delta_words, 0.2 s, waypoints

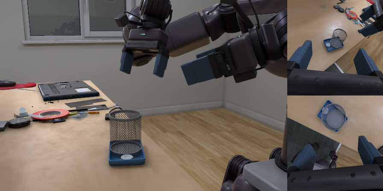R -5 91 700, -21 93 -31, -83 0 56, 94. L 104 61 510, -83 36 43, 42 -10 90, 94. Camera 296, 0 22 97, 100 0 0

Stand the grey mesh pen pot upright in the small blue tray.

R right 4 up 16 away 8 tipaway 0 L left 1
